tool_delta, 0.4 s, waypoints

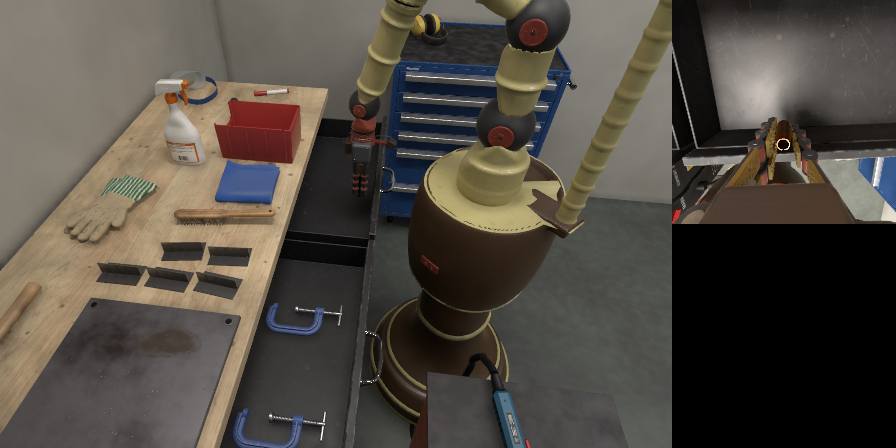R 74 841 1024, 0 100 1, 13 -1 99, 21. Camera 928, 0 70 71, 100 0 0

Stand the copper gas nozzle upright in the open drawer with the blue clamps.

R510349478501500451479
